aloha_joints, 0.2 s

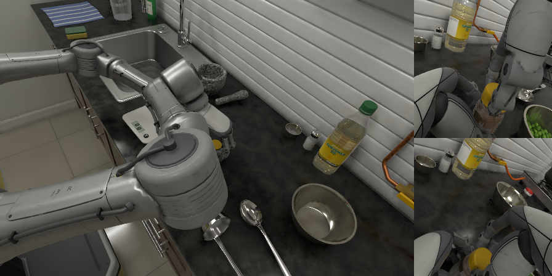R joints 103 54 -98 112 78 -96 137, 661 -205 102, 0 0 -100, 51 -86 0, 29, tips 15 30 133, 26 74 135, 6 77 135, -11 71 131. L joints 76 25 -70 83 95 -28 48, 658 -209 43, -44 -68 -59, -84 55 0, 34, tips 15 -26 134, 24 -75 135, 7 -78 135, -11 -75 131. Torso joints 580. Camera 317 -550 666, 44 50 -75, 81 -58 9
[1.328, 0.438, -1.229, 1.457, 1.659, -0.490, 0.843, 0.33, 0.015, -0.026, 0.134, 0.024, -0.075, 0.135, 0.007, -0.078, 0.135, -0.011, -0.075, 0.131, 1.797, 0.934, -1.703, 1.954, 1.364, -1.682, 2.384, 0.28, 0.015, 0.030, 0.133, 0.026, 0.074, 0.135, 0.006, 0.077, 0.135, -0.011, 0.071, 0.131, 0.580]

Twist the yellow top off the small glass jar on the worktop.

[1.322, 0.433, -1.228, 1.448, 1.663, -0.492, 0.831, 0.18, 0.018, -0.061, 0.121, 0.022, -0.054, 0.129, 0.006, -0.064, 0.130, -0.011, -0.069, 0.129, 1.766, 1.058, -1.714, 2.081, 1.156, -1.461, 2.036, 0.14, 0.018, 0.063, 0.120, 0.022, 0.052, 0.127, 0.006, 0.062, 0.130, -0.011, 0.070, 0.131, 0.581]
